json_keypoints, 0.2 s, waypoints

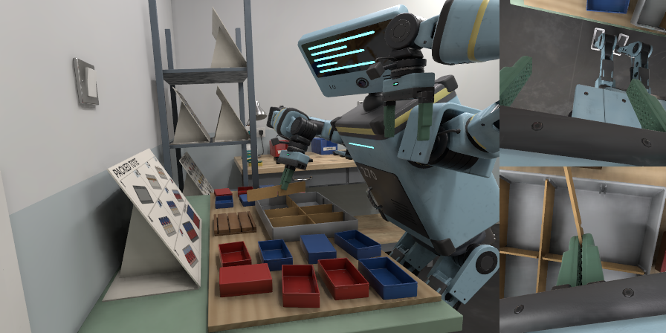R 417 -52 110, 40 15 -91, 36 -93 1, 2. L 213 297 295, 0 0 -100, 0 -100 0, 110. Base. Camera 610 909 344, -8 -98 -16, -99 9 -5
{"right": {"points": [369.0, -69.6, 218.9, 412.7, -41.4, 110.2, 420.8, -62.1, 110.4]}, "left": {"points": [212.7, 297.3, 415.1, 212.6, 232.3, 295.1, 212.7, 362.3, 295.1]}, "base": [0.0, 0.0, 0.000]}

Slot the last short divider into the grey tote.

{"right": {"points": [342.9, -66.9, 219.3, 390.1, -47.7, 110.2, 394.4, -67.2, 110.4]}, "left": {"points": [212.7, 297.4, 415.1, 212.6, 232.3, 295.1, 212.7, 362.3, 295.1]}, "base": [0.0, 0.3, 0.000]}
